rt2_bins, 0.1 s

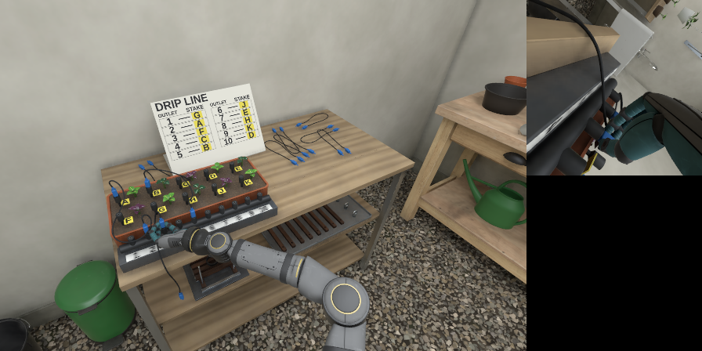R 678 154 925, 98 13 -14, -14 99 -1, 6, tips 13 29 104, 17 47 106, 3 48 105. Base. Camera 73 107 1544, 71 -32 -63, -41 -91 0

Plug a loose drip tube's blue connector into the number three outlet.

0 128 127 128 127 128 128 255 128 128 128 128 128 128 128 128 128 128 128 128
